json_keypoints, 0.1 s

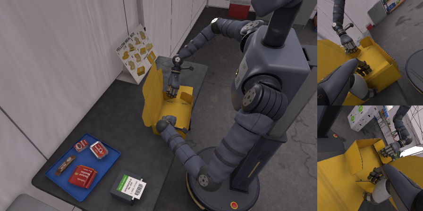R 451 -225 818, 28 13 -95, -30 95 4, 38, tips 15 19 124, 21 72 125, 4 73 125, -13 72 122, -27 77 109. L 394 55 813, 0 -12 -99, 3 99 -12, 51, tips 14 -15 124, 21 -81 125, 5 -80 125, -12 -79 121, -28 -79 110. Base. Camera 272 733 1759, 19 -65 -73, -97 -25 -3
{"right": {"points": [417.8, -240.0, 931.9, 459.6, -252.5, 816.4, 442.0, -197.2, 818.7], "thumb": [15.3, 19.5, 124.5], "index": [20.8, 72.2, 125.3], "middle": [3.9, 72.8, 125.4], "ring": [-12.7, 72.2, 121.9], "little": [-27.2, 77.2, 109.5]}, "left": {"points": [393.9, 69.7, 932.0, 395.5, 90.6, 808.6, 393.1, 20.2, 817.1], "thumb": [14.1, -14.8, 124.2], "index": [20.6, -81.4, 125.2], "middle": [4.5, -80.1, 125.0], "ring": [-12.1, -79.1, 121.2], "little": [-28.1, -78.5, 109.6]}, "base": [0.0, 0.0, 0.000]}

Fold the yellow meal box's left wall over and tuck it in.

{"right": {"points": [417.8, -240.1, 931.8, 458.4, -248.9, 816.5, 443.2, -201.1, 818.4], "thumb": [15.3, 23.5, 124.5], "index": [20.8, 67.1, 125.3], "middle": [3.9, 67.8, 125.4], "ring": [-12.7, 66.2, 121.9], "little": [-27.2, 73.1, 109.5]}, "left": {"points": [393.8, 69.4, 931.8, 395.1, 83.1, 809.3, 393.2, 27.5, 815.9], "thumb": [14.0, -18.3, 124.0], "index": [20.6, -80.6, 125.7], "middle": [4.8, -78.9, 124.9], "ring": [-12.0, -79.3, 121.2], "little": [-28.0, -78.7, 109.6]}}
